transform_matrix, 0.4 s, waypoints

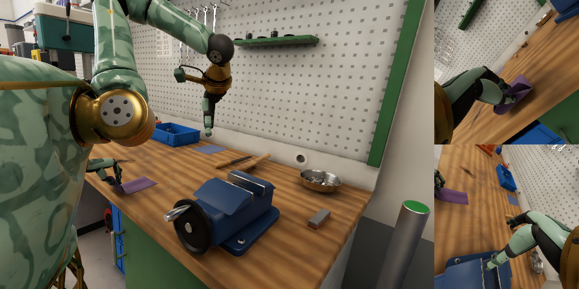R 277 -322 1132, 0 0 -100, 100 0 0, 81, tips 13 -10 103, 18 89 104, 3 90 105. L 390 -42 918, 33 -31 -89, -65 61 -45, 1, tips 12 -30 106, 18 -43 106, 3 -44 106. Camera -299 -312 1254, 96 -6 -27, -4 -100 6
right matrix: 0.000 1.000 -0.002 0.277 1.000 0.000 0.001 -0.322 0.001 -0.002 -1.000 1.132; gripper: 0.081; thumb: 0.013 -0.010 0.103; index: 0.018 0.089 0.104; middle: 0.003 0.090 0.105
left matrix: -0.687 -0.650 0.325 0.390 -0.727 0.614 -0.308 -0.042 0.001 -0.448 -0.894 0.918; gripper: 0.001; thumb: 0.012 -0.030 0.106; index: 0.018 -0.043 0.106; middle: 0.003 -0.044 0.106

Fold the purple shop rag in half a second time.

right matrix: -0.001 1.000 -0.001 0.277 1.000 0.001 0.001 -0.322 0.001 -0.001 -1.000 1.132
left matrix: -0.683 -0.720 0.120 0.404 -0.730 0.674 -0.112 -0.055 0.000 -0.164 -0.986 0.934; gripper: 0.000; thumb: 0.013 -0.037 0.104; index: 0.018 -0.040 0.104; middle: 0.003 -0.041 0.105
